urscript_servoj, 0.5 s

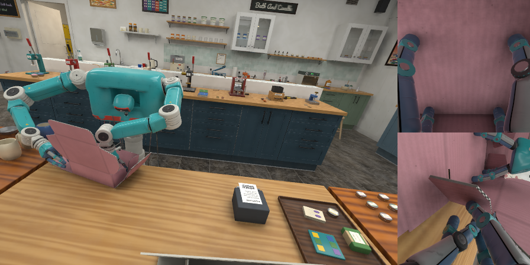R joints 37 67 -67 106 -34 21 133, 419 -175 850, 26 87 -42, 76 8 64, 0, tips 0 19 115, 13 0 130, 0 24 132, -18 0 131. L joints 75 24 -84 87 -103 76 -163, 426 41 812, 0 0 -100, -46 89 0, 126, tips 0 73 123, 73 0 123, 0 -73 123, -73 0 123. Torso joints 449. Base. Camera 1126 427 1387, -91 2 -41, -2 100 9
servoj([0.6459, 1.1615, -1.1711, 1.8516, -0.5883, 0.3656, 2.3132]) # right
rq_move(255) # right
set_thumb([0.000, 0.019, 0.115]) # right
set_index([0.013, 0.000, 0.130]) # right
set_middle([0.000, 0.024, 0.132]) # right
set_ring([-0.018, 0.000, 0.131]) # right
servoj([1.3071, 0.4185, -1.4667, 1.5229, -1.8029, 1.3278, -2.8469]) # left
rq_move(0) # left
set_thumb([0.000, 0.073, 0.123]) # left
set_index([0.073, 0.000, 0.123]) # left
set_middle([0.000, -0.073, 0.123]) # left
set_ring([-0.073, 0.000, 0.123]) # left
set_torso([0.449])
set_base([0.000, 0.000, 0.0000])

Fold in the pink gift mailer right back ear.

servoj([0.6369, 1.1076, -1.1965, 1.9131, -0.5995, 0.2286, 2.3204]) # right
set_thumb([0.000, 0.022, 0.112]) # right
set_index([0.021, 0.000, 0.131]) # right
set_middle([0.000, 0.017, 0.130]) # right
servoj([1.2985, 0.4135, -1.4739, 1.5144, -1.8100, 1.3184, -2.8510]) # left
rq_move(19) # left
set_thumb([0.000, 0.068, 0.125]) # left
set_index([0.067, 0.000, 0.126]) # left
set_middle([0.000, -0.072, 0.123]) # left
set_ring([-0.069, 0.000, 0.124]) # left
set_base([0.000, 0.000, -0.0003])
